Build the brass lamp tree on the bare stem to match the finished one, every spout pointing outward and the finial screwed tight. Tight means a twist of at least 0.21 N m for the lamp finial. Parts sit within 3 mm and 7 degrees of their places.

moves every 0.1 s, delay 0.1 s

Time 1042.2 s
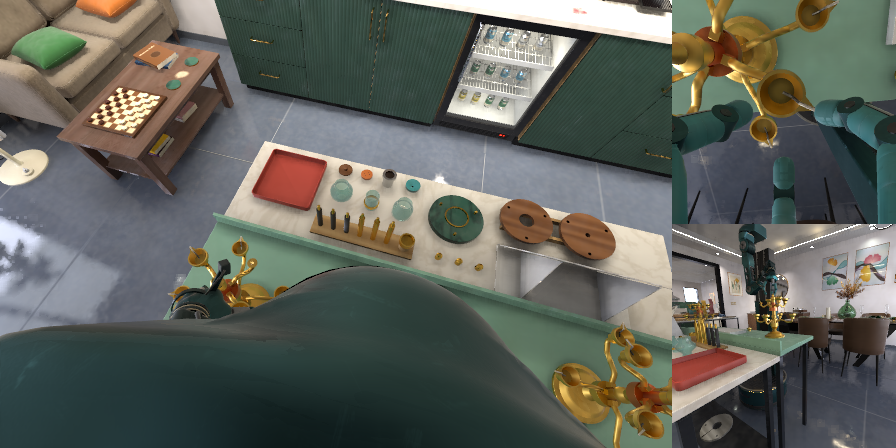C562 R442658277507598516561508421054t500464652i531518652m469518652e500645249

R515518456502504504500
R525527463498503504500
R532531470495504504500
R537533477493505503500
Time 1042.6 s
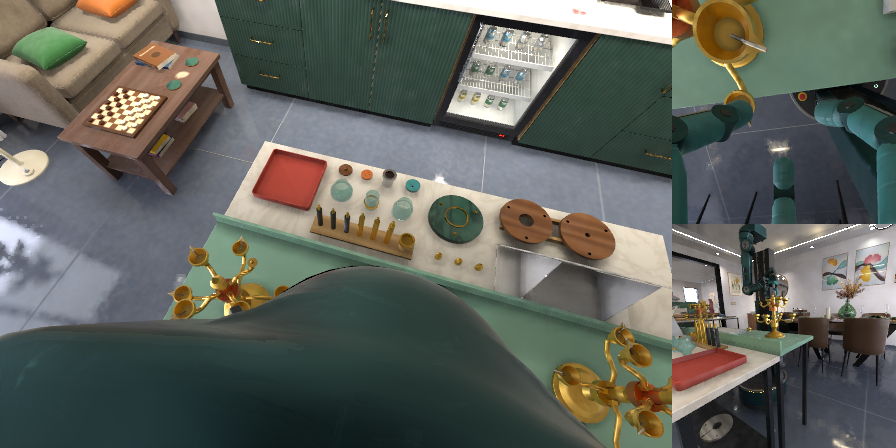C562 R449665261503598519556514418054t500464652i531518652m469518652e509645250

R540534481492507502500
R541535486491509501500
R542536489491511500500
R543535492491513499500
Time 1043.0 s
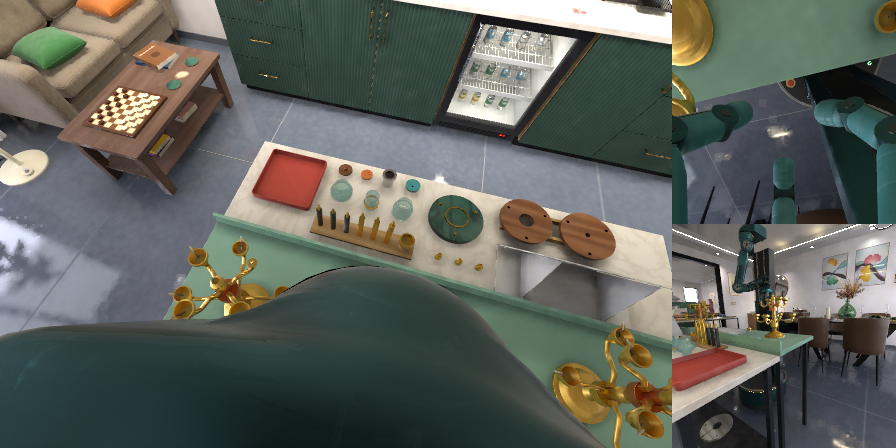C562 R465680253501600508547507412054t500464652i531518652m469518652e527641260

R542533494492515499500
R540531497493517498500
R536528500493518498500
R533524502494519498500
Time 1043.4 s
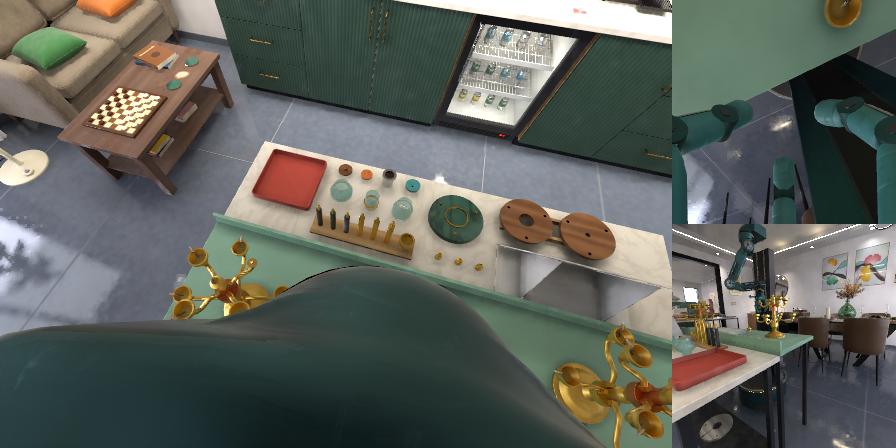C562 R482693250504600498526497404054t500464652i531518652m469518652e537634273

R530521502496519498500
R528521502497518498500
R526521501497518498500
R523518501498519499500
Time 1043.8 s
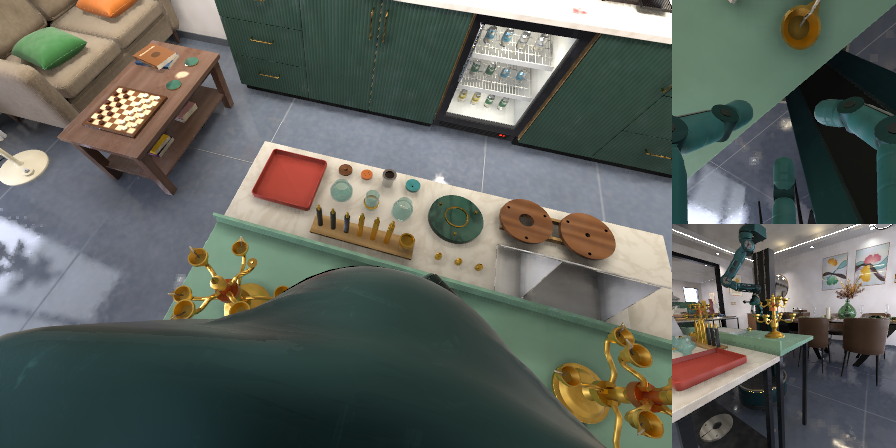C562 R494702251504600491500491400054t500464652i531518652m469518652e541629280

R521516502499519499500
R519514503500519498500
R517513503501519498500
R516512502501519499500
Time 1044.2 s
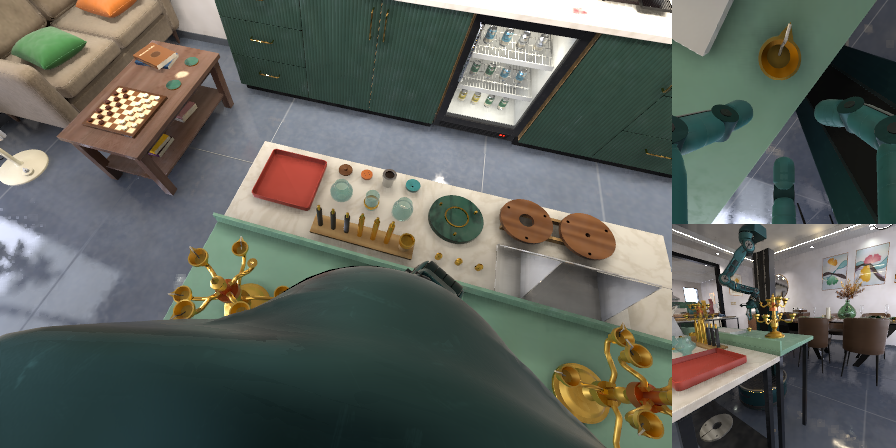C562 R503709252503599489473490404054t500464652i531518652m469518652e541627284

R514512502502518499500
R512512502502518499500
R511511501503518499500
R510510501504518499500
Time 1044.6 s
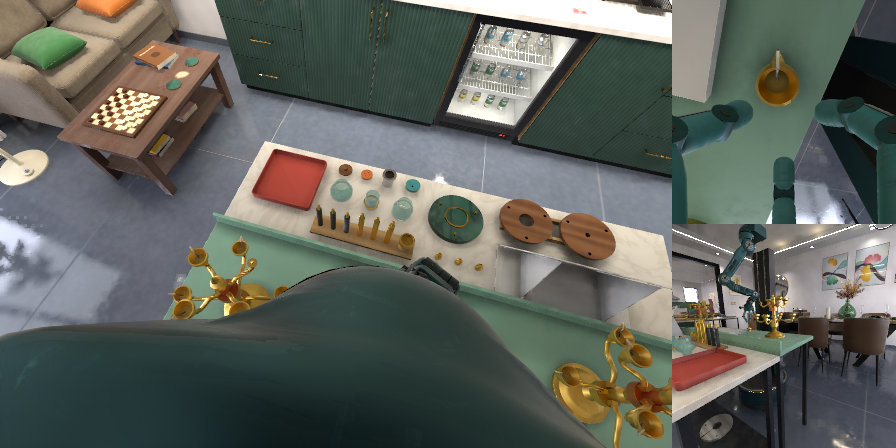C562 R508714253501600491449493414054t500464652i531518652m469518652e539627286

R508509501504517499500
R506508500504516500500
R505507499503514500500
R503506499503511500500
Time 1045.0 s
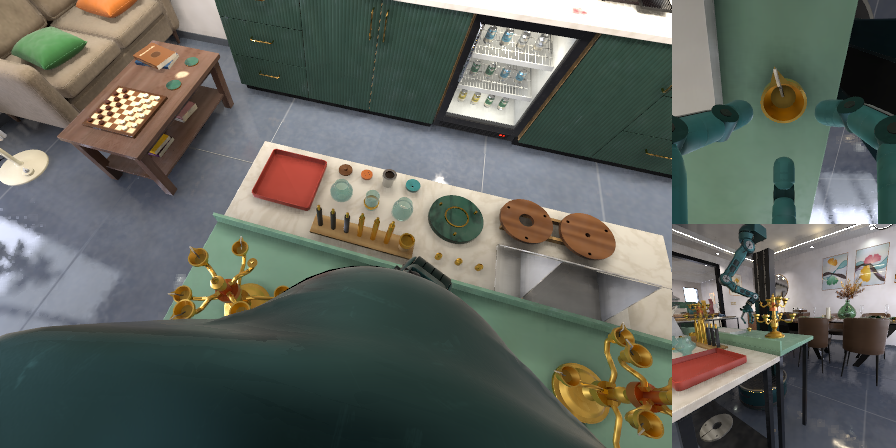C562 R511718254500600497430498429054t500464652i531518652m469518652e536628287

R502505499503508500500
R501508499502504500500
R500510499
R500507499
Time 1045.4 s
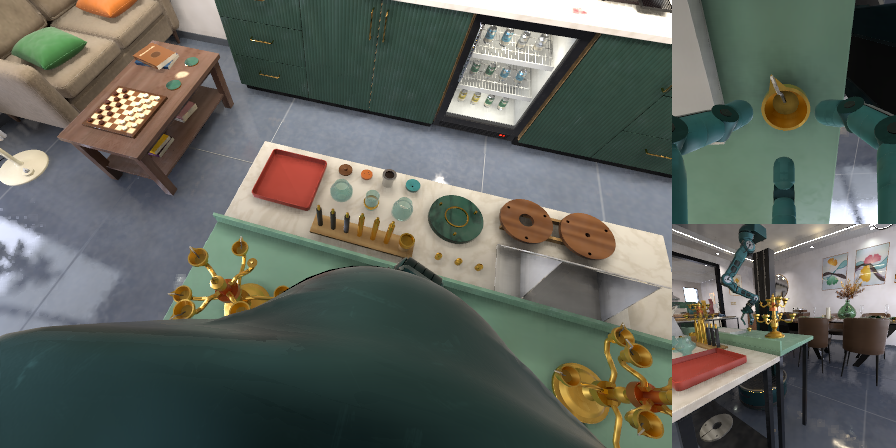C562 R512721254500600501423500436054t500464652i531518652m469518652e533629287

R500503499
hold
hold
hold
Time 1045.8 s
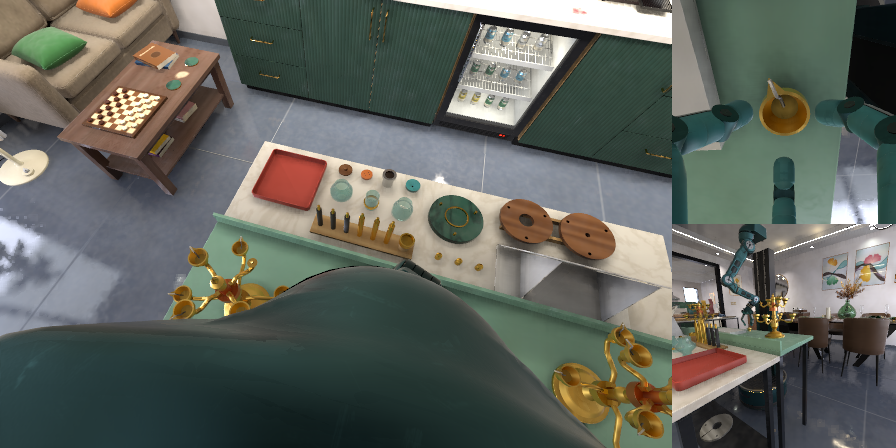C562 R511722254500600501423500436054t500464652i531518652m469518652e533630286

R500502500
R500505500
R500508499
R500509499
R499511499
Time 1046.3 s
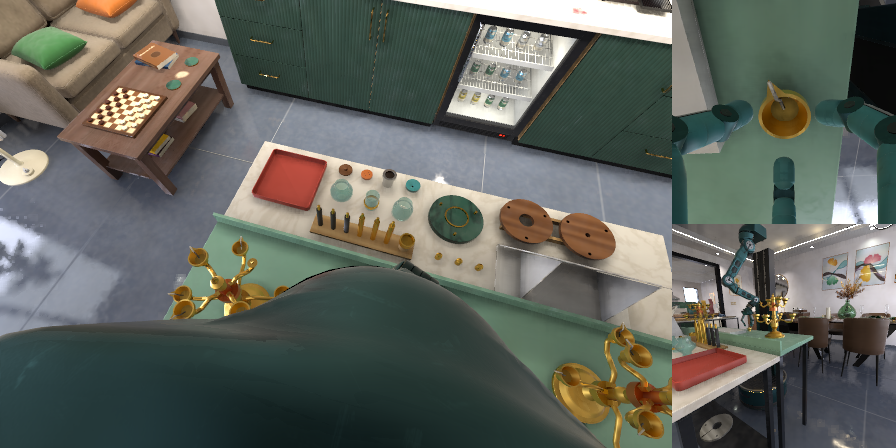C562 R512724253500600501423500436054t500464652i531518652m469518652e532631286

R500512500
R500511500
R501509500
R500508500
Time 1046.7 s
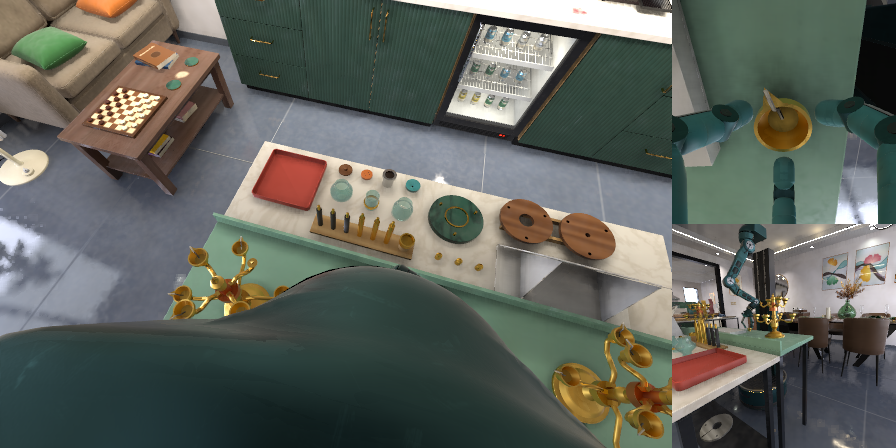C562 R511729253500600501423500436054t500464652i531518652m469518652e530632284

R500506500
hold
R500501500
hold
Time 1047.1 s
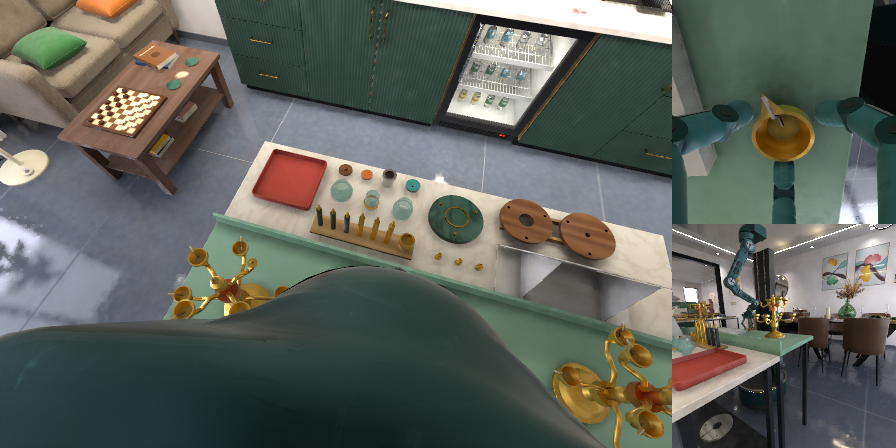C562 R511731253500600501423500436054t500464652i531518652m469518652e529633283

hold
hold
Rt500504500i496498500m504498500
hold
Rm504498500
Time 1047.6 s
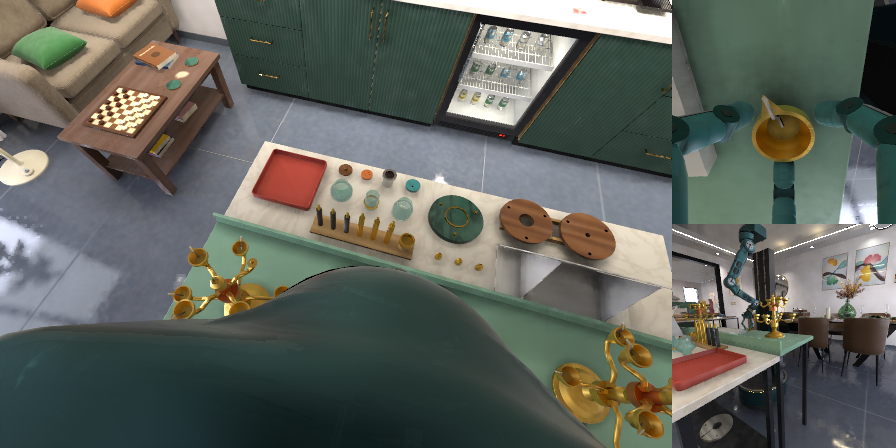C562 R511731253500600501423500436050t500466652i529517652m471517652e529633283

Rt500503500i496498500m504498500
Rt500503500m504498500
Rt500503500i497498500m500500501
Rt500498501i499500501m499500500
Rt500503499i495497498m507496497
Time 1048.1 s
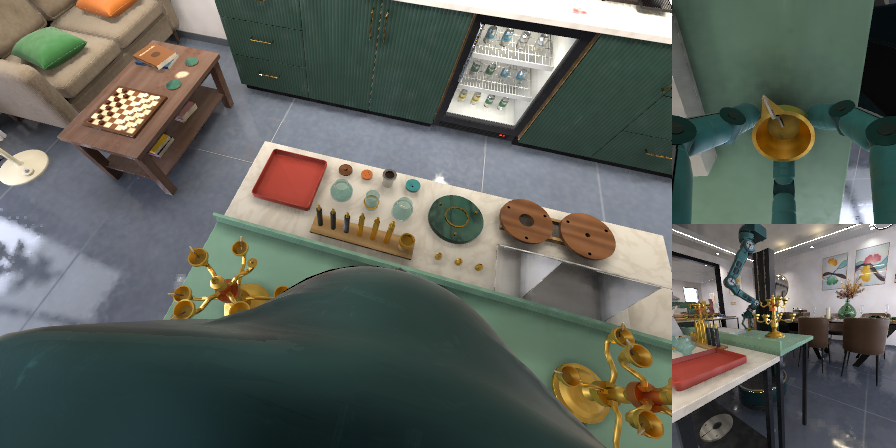C562 R512731253500600501423500436043t500470652i525515652m473515653e529633283

Rt500509497i488493495m514492494
Rt500513495i484491492m518490492
hold
hold
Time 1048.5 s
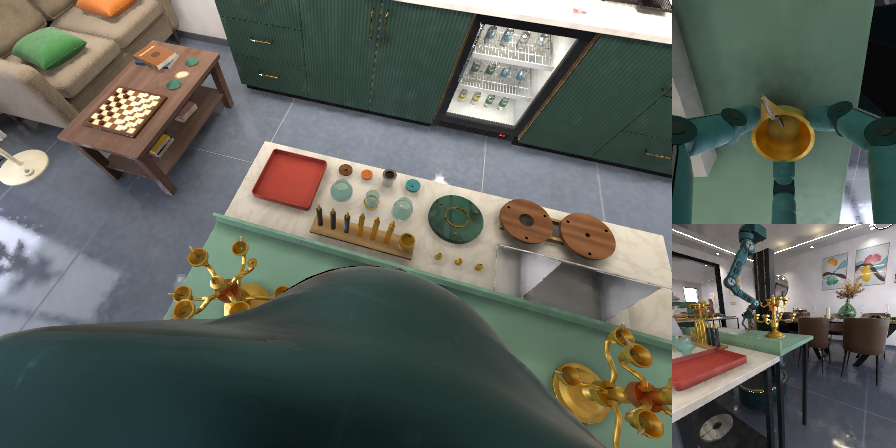C562 R511731253500600501423500436040t500471652i524514651m475514652e529633283

R500498500i485492494
R500495500
R500493500
R500492500
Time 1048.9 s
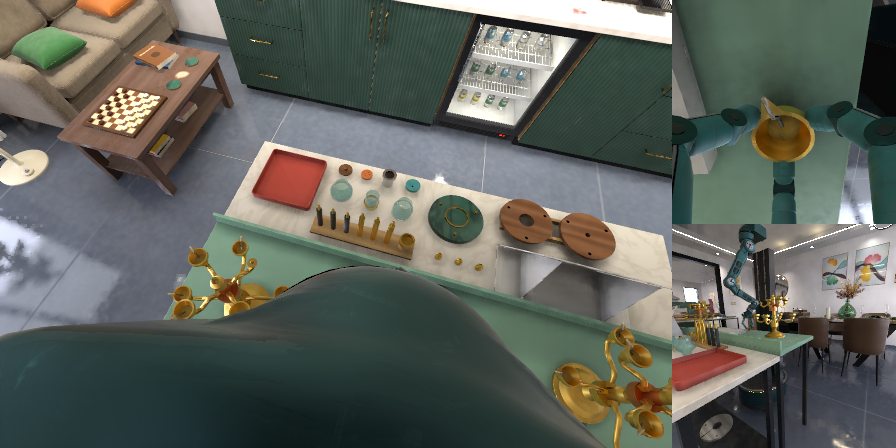C562 R512730253500600501423500436040t500471651i524514652m475514652e530633284

R500490500
R501489501
R500490500
R500492500
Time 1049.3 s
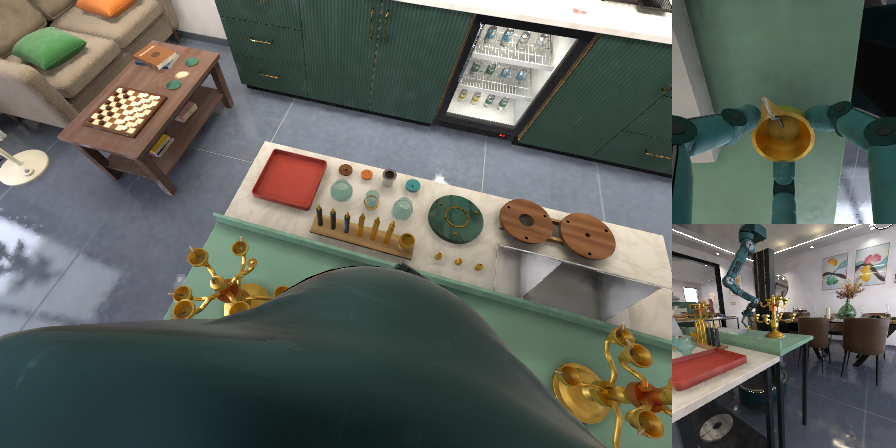C562 R512726254500600501423500436040t500471651i524514652m475514652e531631285

hold
hold
hold
R500494500
R501489500499499500500
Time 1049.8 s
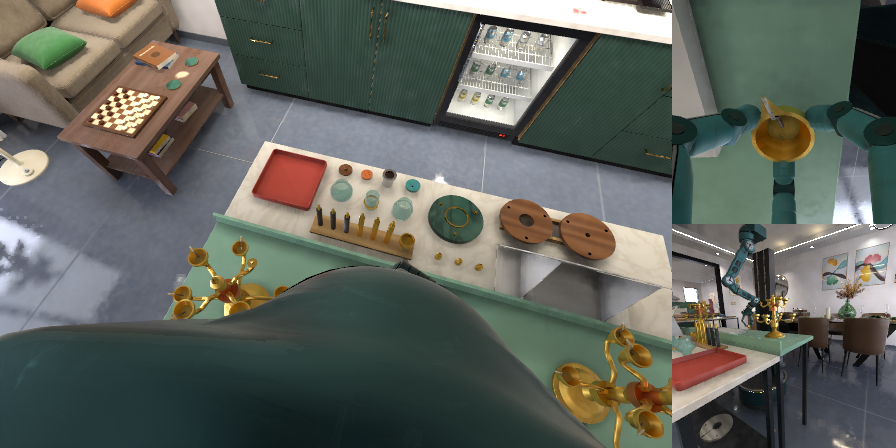C562 R512725253500600501423500436040t500471651i524514652m475514652e531631286

R500489500499496500500
R499492500498493499500
R497493500497490499500
R496492500497488499500
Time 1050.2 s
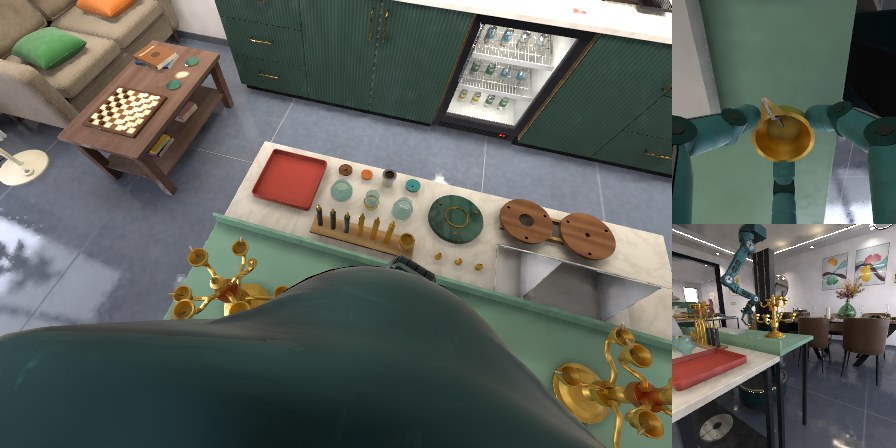C562 R511721253500600499427499432040t500471651i524514652m475514652e532630288

R493490499497486500500
R492489500497485500500
R491489499498485500500
R489489498498484500500
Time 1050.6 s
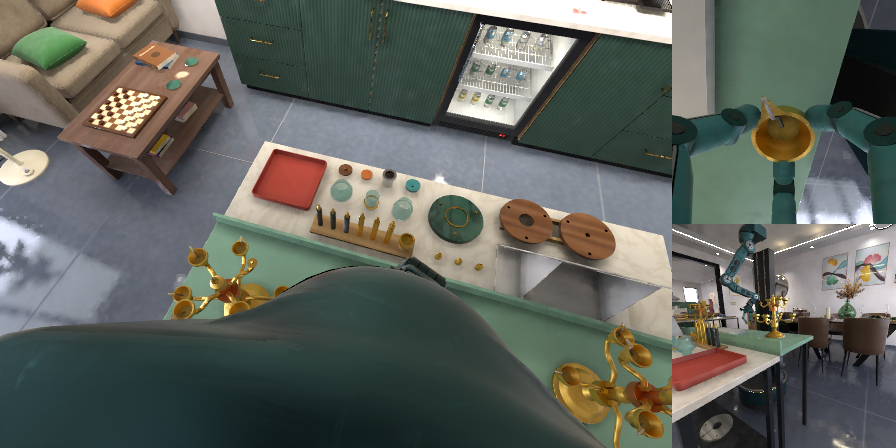C562 R509717253502600494441497419040t500471651i524514652m475514652e535629287

R486488498498484500500
R485487498498484501500
R484485497498484501500
R482484497499484501500
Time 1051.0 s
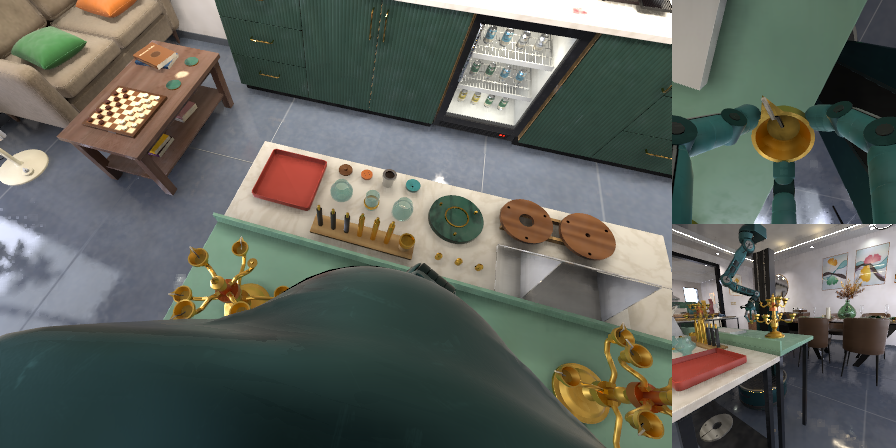C562 R504712252504600492460494408040t500471651i524514652m475514652e538629284

R479483497499485502500
R477482497500484502500
R475481497500484502500
R473481497501484502500
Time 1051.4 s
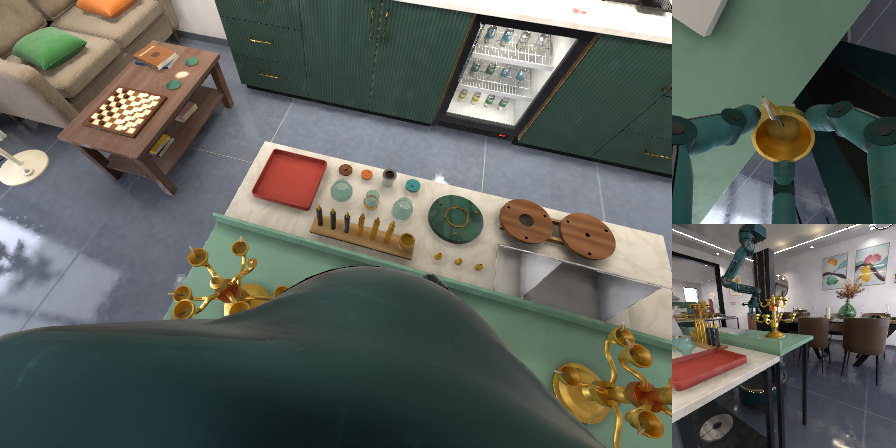C562 R496706251504600491482492402040t500471651i524514652m475514652e540630279

R472479497501484503500
R471477497502484503500
R468474497502485503500
R465473498503485503500i485493494m518491492
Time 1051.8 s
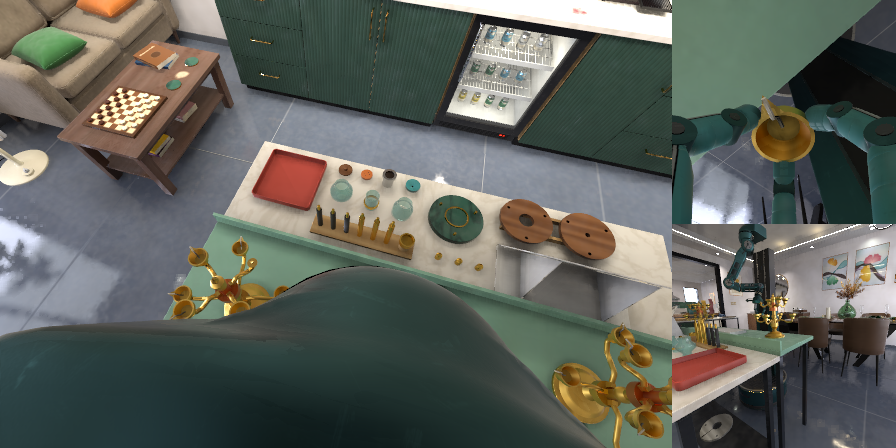C562 R485697249503600493506493400040t500471651i524514652m475514652e539633273

R464471500503487503500
R464470501503488503500
R466470504503490503500i485493494m518491493
R467470506504491503500i485493494m518491493
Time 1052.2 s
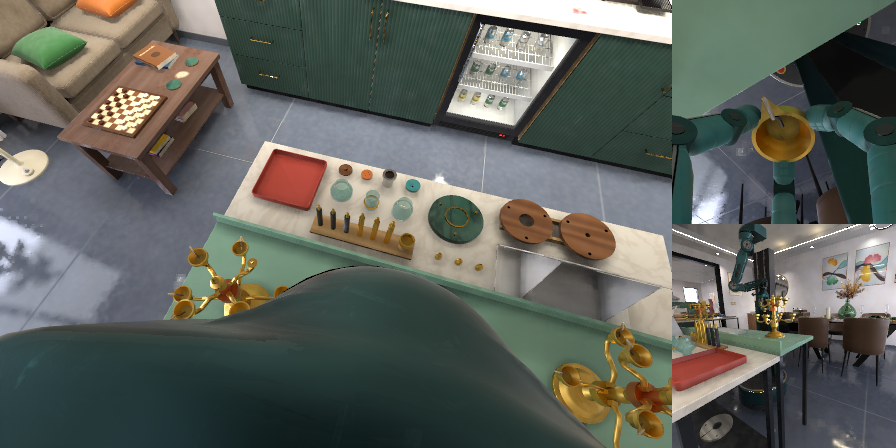C562 R470685249500600497525497403040t500471651i524514652m475514652e532638264

R468471509504493503500i485493494m518491493
R468471512504495503500i485493494m518491492
R469470516504496503500i485493494m518491492
R470469519504498502500i485493494m518491492
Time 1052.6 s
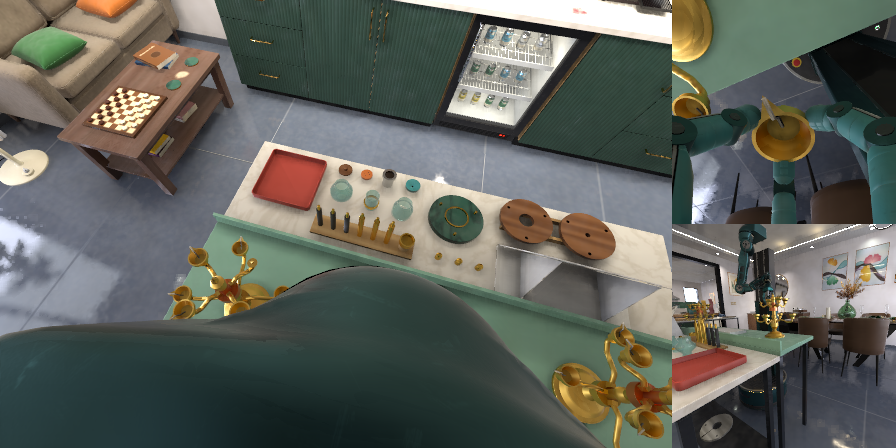C562 R456673253496600502535503406040t500471651i524514652m475514652e522642255

R472471524504500502500i485493494m518491492
R475474529504502502500i485493494m518491492
R481476534504505502500i485493494m518491492
R485477537503507502500i485493494m518491492
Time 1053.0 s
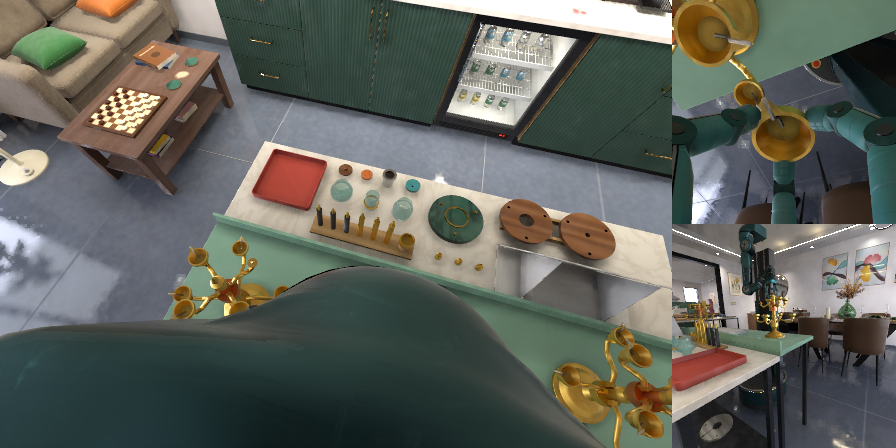C562 R445661263493600507535509407040t500471651i524514652m475514652e508645249

R490479540503509502500i485493494m518491492
R494481542503511501500t500510497i485493494m518491492
R499485544502513501500i485493494m518491492
R502488544501514501500i485493494m518491492
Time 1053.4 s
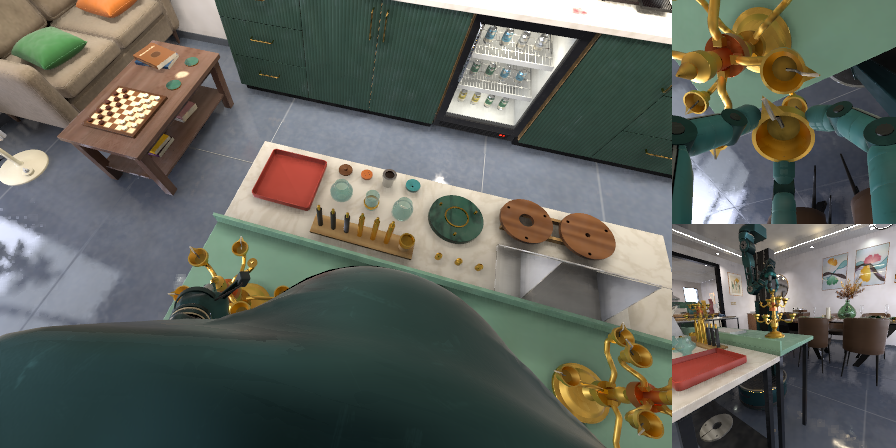C562 R440653279492599512523513404040t500471651i524514652m475514652e495645249

R504492545501514501500i485493494m518491492
R505496545500514501500i485494494m518491492
R505504545499514500500i485494494m518491492
R504511544498513499500i485494494m518491492
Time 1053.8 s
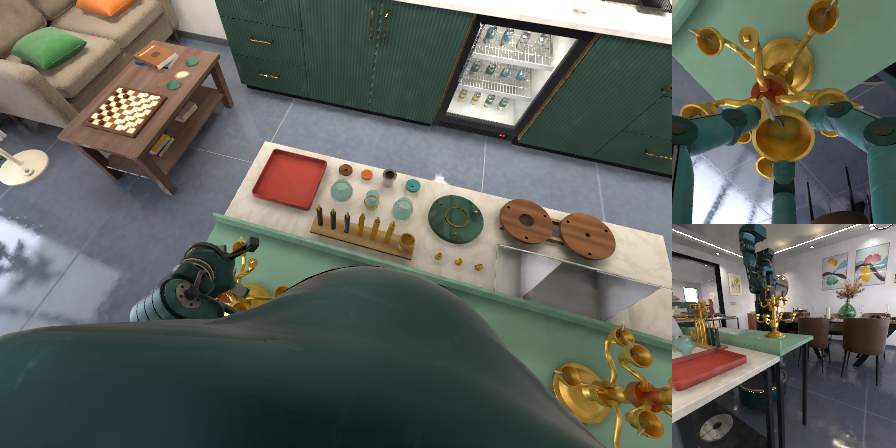C562 R441649298493599513504513401040t500471652i524514652m475514652e487643255

R502520537496510499500i485494494m518491492
R500526528494507498500i485494494m518491492
R499527516493505498500i485494494m518491492
R498524508494503498500i485494494m518491492
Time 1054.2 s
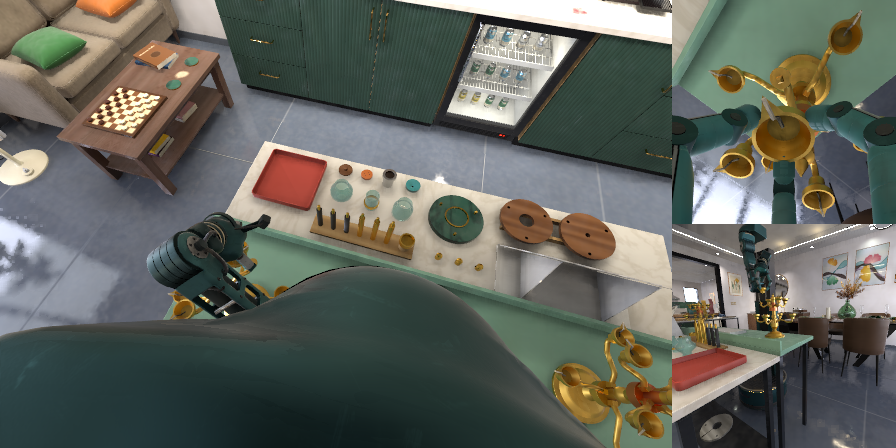C562 R443656313497600507489507401039t500471652i524514652m475514652e484642262

R498519502i485494494m518491492
R499515500499500500500i485494494m518491492
R500508499i485494494m518491492
Ri485494494m518491492
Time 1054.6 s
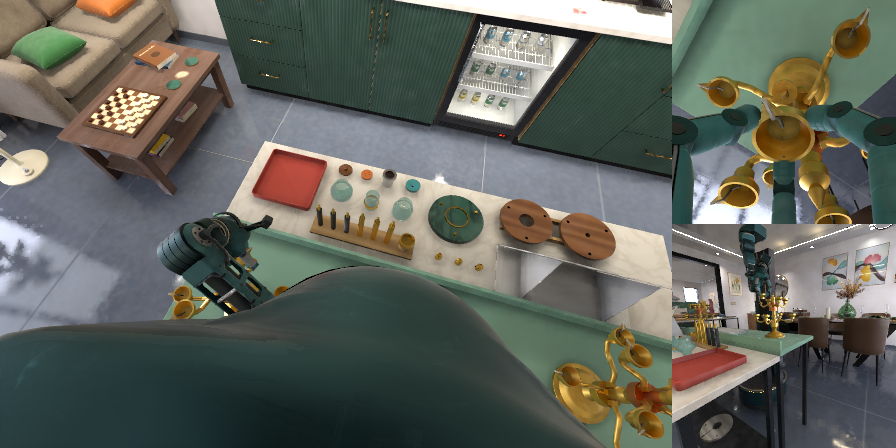C562 R442665315499600501487501401039t500471652i524514652m475514652e485642262

Ri485494494m518491492
Ri485494494m518492492
Ri485494494m518492492
Ri485494494m518492492
Ri485494494m518492492
Ri485494494m518492492
R501500500i485494494m518492492
R502500501i485494494m518492492
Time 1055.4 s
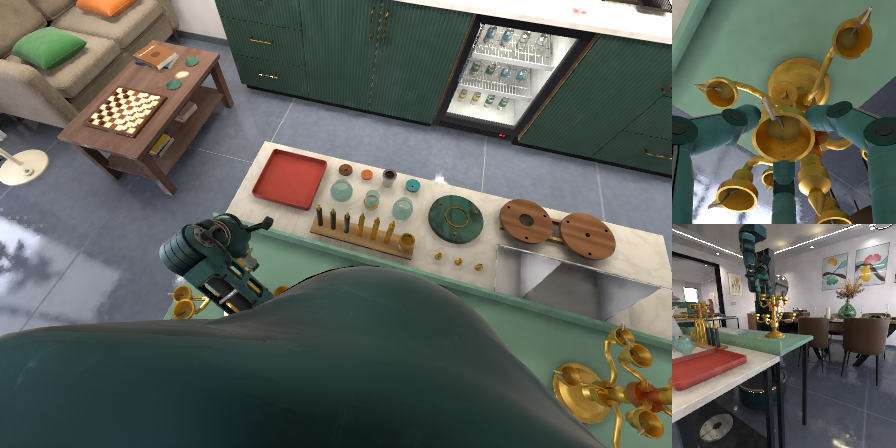C562 R442666315499600501487501401039t500471652i524514652m475514652e485642262

R503500501i485494494m518492492
R505500502i485494494m519492492
R506501502500499501500i485494494m519492492
R506503502i485495494m519492492
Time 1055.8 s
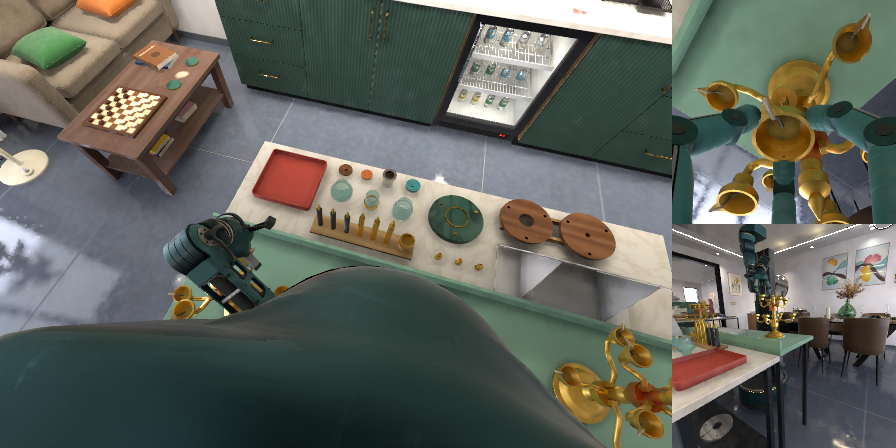C562 R443666316499600501487501401039t500471652i524514652m475514652e486642262

R505503502499500501500i485495494m519492492
R504503502i485495494m519492492
R503502501i485495494m519492492
R501502500i485495494m519492492
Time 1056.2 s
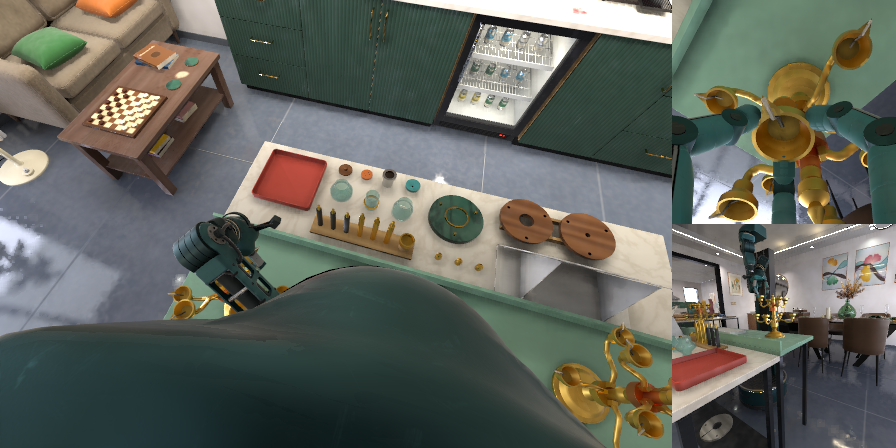C562 R445667317498600500487500401039t500471652i524514652m475514652e488642261

Ri485495495m519492492
Ri485495495m519492492
Ri485495495m519492492
Ri485495494m519492492
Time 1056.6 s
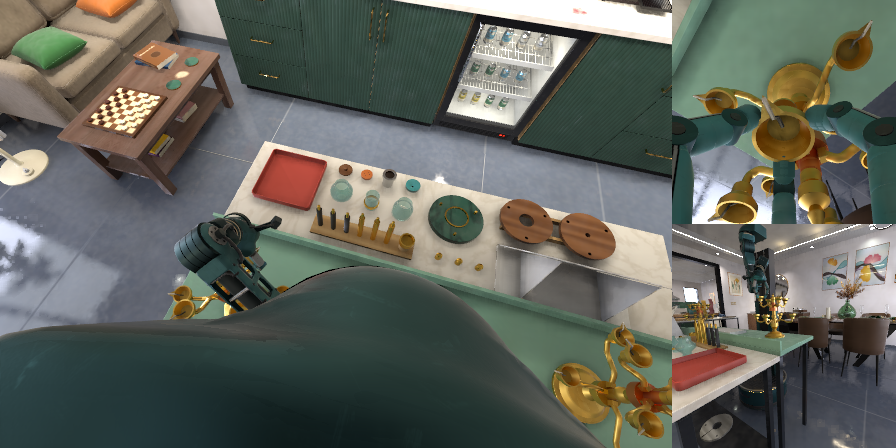C562 R445668317498600500487500401039t500471652i524514652m475514652e488643261

Ri485495494m519492492
Ri485495494m519492492
R500500500i485495494m519492492
R500502500i485495494m519492492
R500503500i485495494m519492492
R500503500i485495494m519492492
R500502500i485495494m519492492
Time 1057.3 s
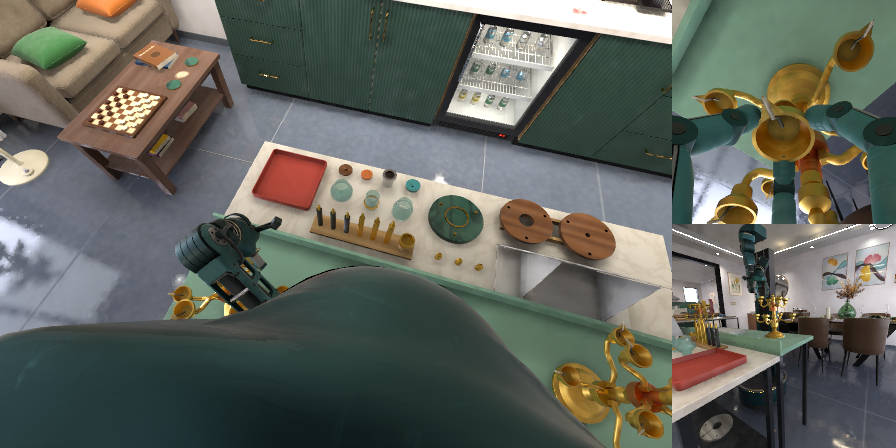C562 R445669317498600500487500401039t500471652i524514652m475514652e488643261

Ri485495494m519492492
Ri485495494m519492492
Ri485495494m519492492
Ri485495494m519492492
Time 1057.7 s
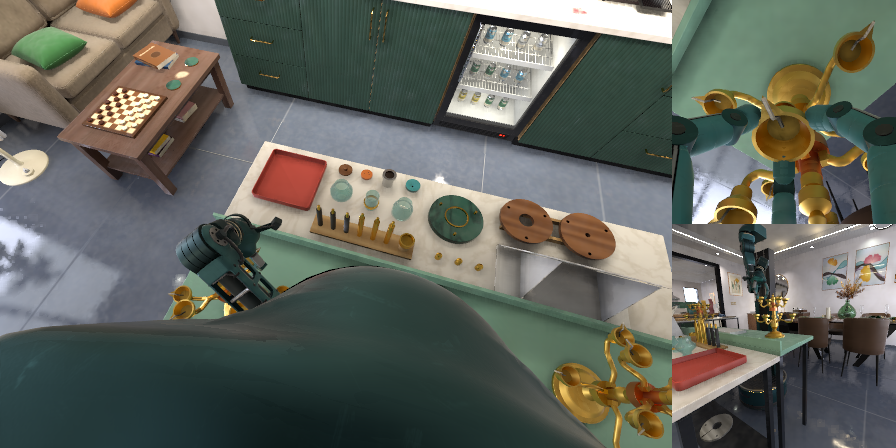C562 R445669317498600500487500401039t500471652i524514652m475514652e488643261

Ri485495494m519492491
Ri485495494m519492491
R500501500i485495494m519492492
R500502499i485495494m519493492
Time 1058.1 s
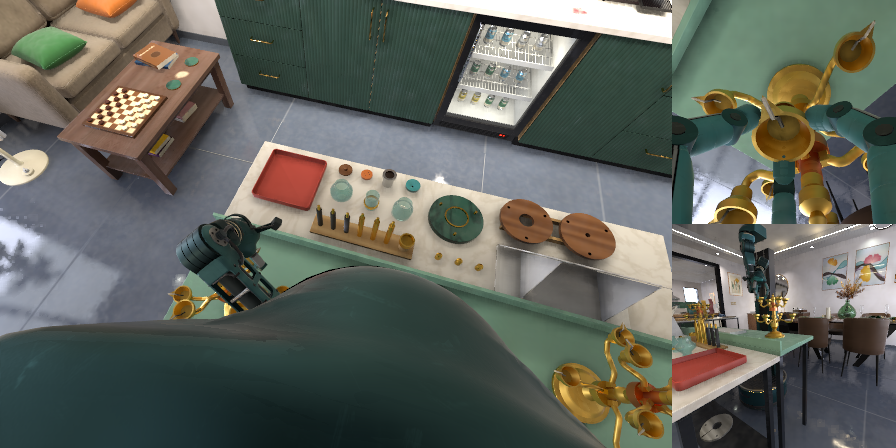C562 R445669317498600500487500401039t500471652i524514652m475514652e488643261

R500503499t500511496i485495494m519493492
R500503500i485495494m519493492
R500503500i485495494m519493492
R500502500i485495494m519493492
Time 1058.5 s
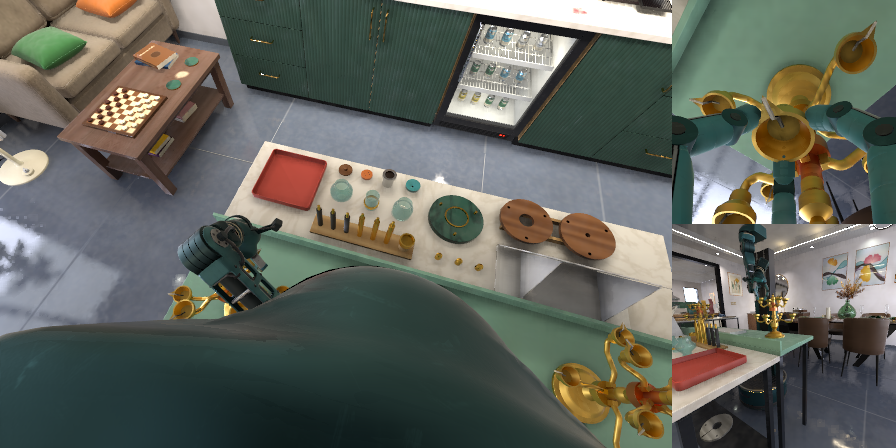C562 R445671317498600500487500401039t500471652i524514652m475514652e489643260

R500503500i485495494m519493492
R500504500i485495494m519493492
R500504499i485496495m519493492
Ri485496495m519493492
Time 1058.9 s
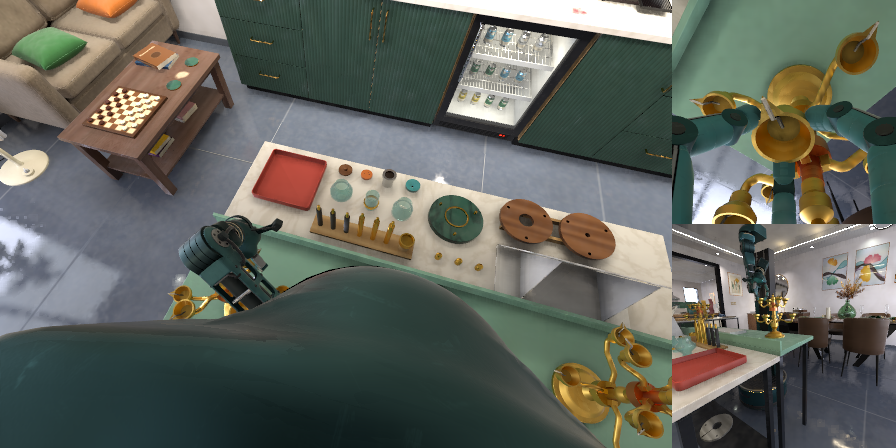C562 R445671317497600501487500401039t500472652i523514651m475514652e489643261

Ri485496495m519493492
Ri485496495m519493492
Ri485496495m519493492
Ri485496495m519493492
Ri485496495m519493492
R500502500i485496495m519493492
R499500500i485496495m519493492
R499499500i485496495m519493492
R499498500i485496494m519493492
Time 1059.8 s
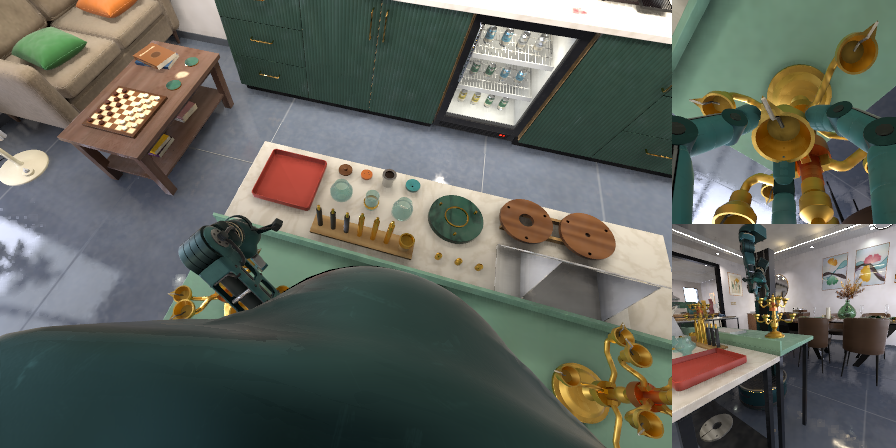C562 R445671317498600500487500401039t500472652i524514652m475514652e489643260

Ri484496494m519493492
Rt500510496i484496494m519493492
R500499499i484496494m519493492
Ri484496494m519493492
Ri485496494m519493492
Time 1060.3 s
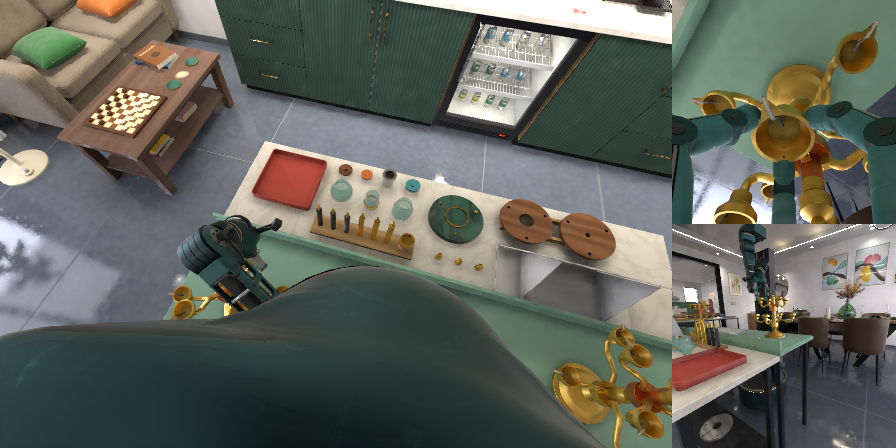C562 R445671317498600500487500401039t500471651i524514652m475514652e489643260

Ri484496494m519493492
Ri484496494m519493492
R500500500i484496494m519493492
R500501500i484496494m519493492
R500502500i484496494m519493492
R500502500i484496494m519493492
R500502499i484496494m519493492
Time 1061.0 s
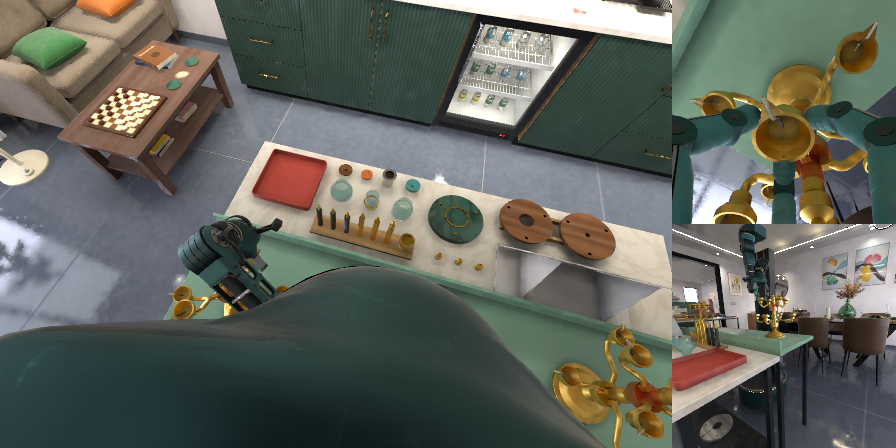C562 R445671317498600501487500401039t500471651i524514652m475514652e489643260

Ri485496494m519493492
Ri485496495m519493493
Ri485496495m519493492
Ri485496495m519493492
Ri485496495m519493492
R500502500t500508498i488497497m515495495
Rt500503499i496499499m505498498
R500501499t500499500i501500500m499500500
Rt500499500
Rt500498500i501501500m499501500
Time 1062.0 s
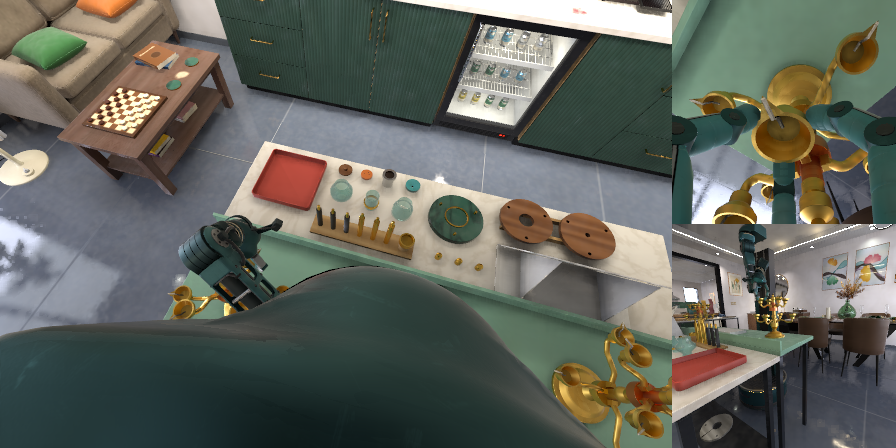C562 R445671317497600501487500401042t500470652i525514652m474515652e489643260

Rt500498500i502501500m498501500
R500500500t500497500i503502500m497502500
hold
Ri503502500m498501500
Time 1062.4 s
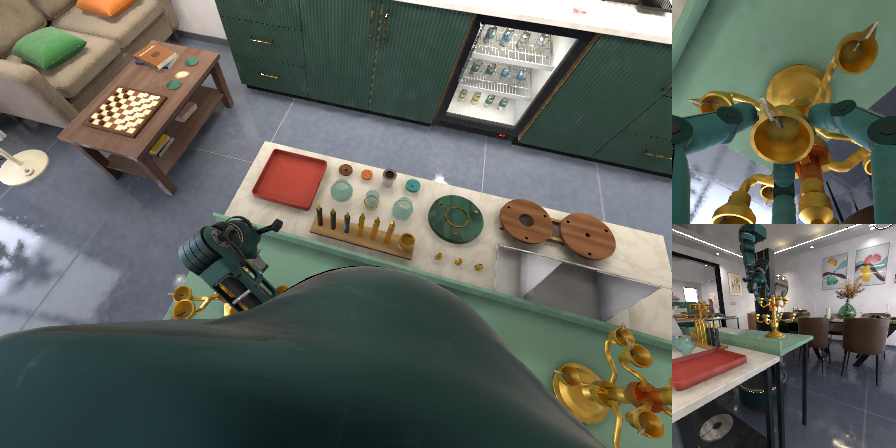C562 R445671317498600500487500401047t500467652i527515652m472516652e489643260

Rt500499500i503502500m498501500
Rt500499500
hold
Rt500499500
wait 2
Rt500499501
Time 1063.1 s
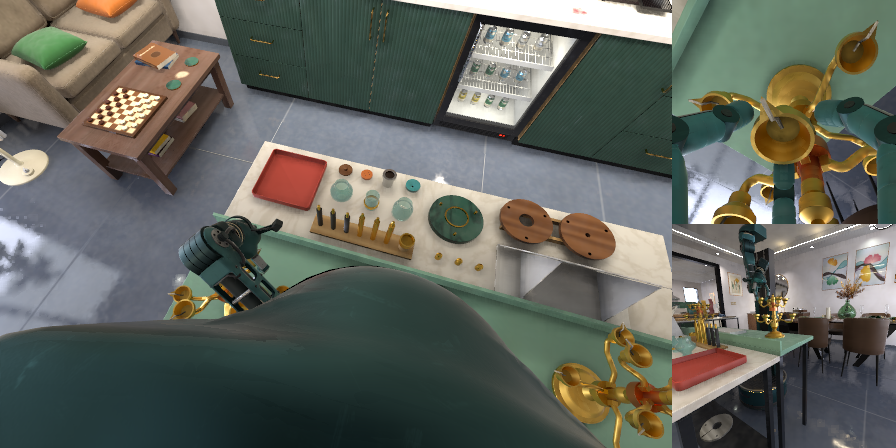C562 R445671317498600500487500401054t500464653i531518652m469518652e489643260

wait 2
R500494500
R500488500
R499484500
R499483500
R500482500500500501500
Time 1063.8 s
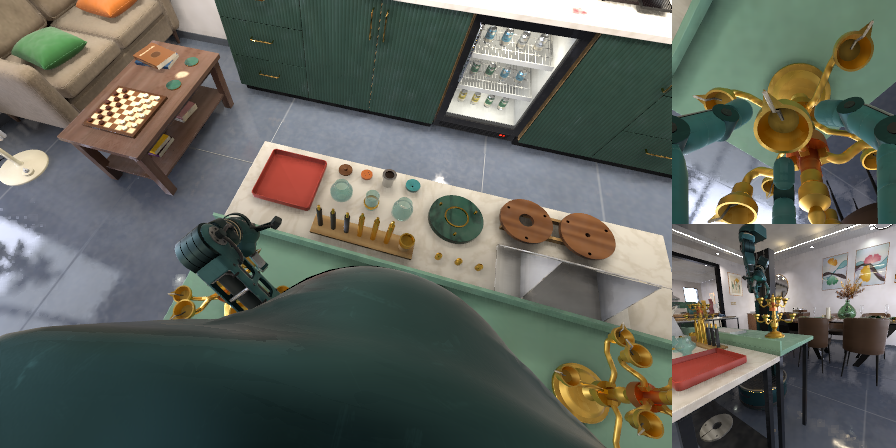C562 R445667317498600501487500401055t500464653i531518652m469518652e488643261

R503482501500501503500
R511481504501503505500
R520480507501506506500
R533486508499510506500
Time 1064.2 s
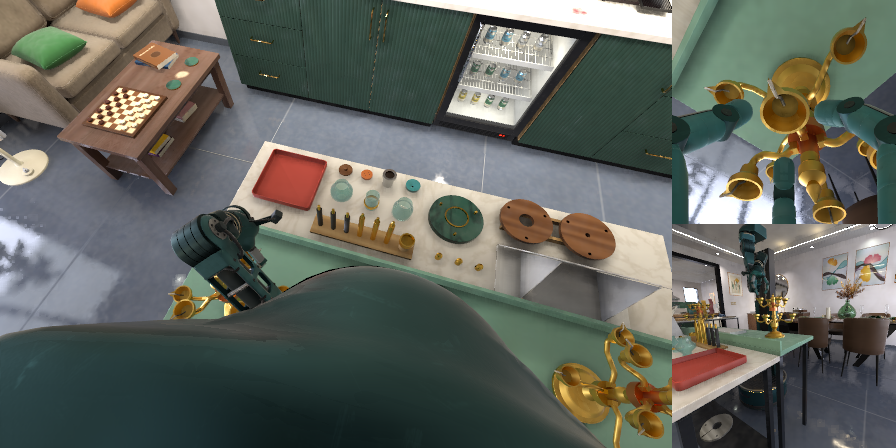C562 R447660317494600501486500401055t500464653i531518652m469518652e487642263

R541495508498513504500
R546505507497516502500
R546513506495517501500
R545520505494518500500
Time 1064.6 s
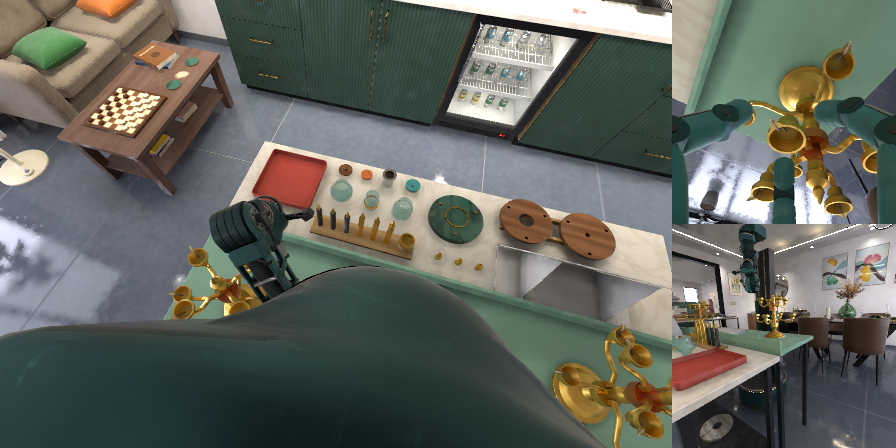C562 R462657321487599501469497405055t500464653i531518652m469518652e492643263

R542524504495518499500
R540527503495518499500
R539528501495517499500
R536527500496516499500
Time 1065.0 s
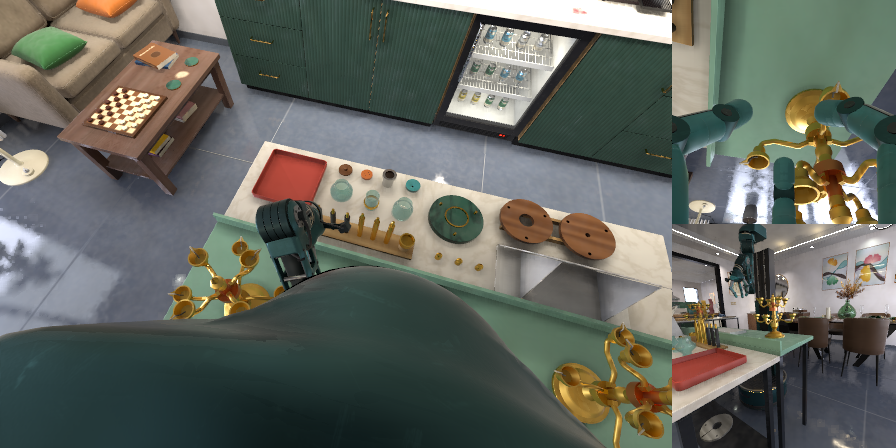C562 R479666322486599496446489417055t500464653i531518652m469518652e499644259

R532525500497515500500
R526521500498512500500
R521517500498510500500
R516512500499508499500
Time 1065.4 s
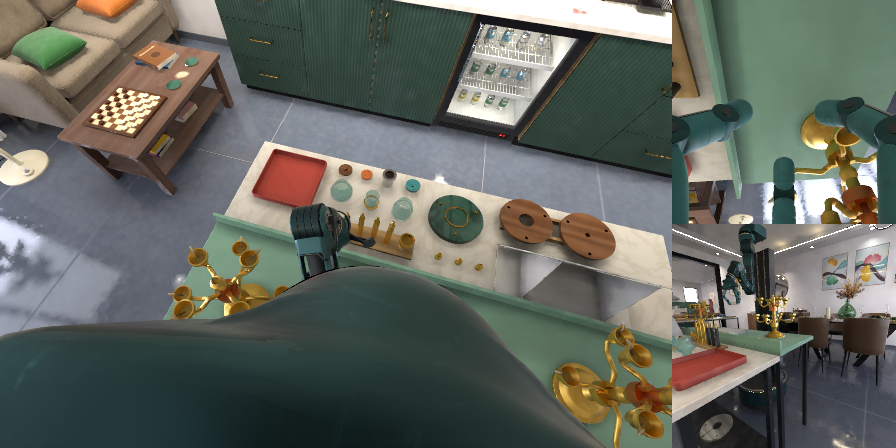C562 R493677322484599494430485431055t500464653i531518652m469518652e501645255

R511509500499506499500
R506505500
hold
hold
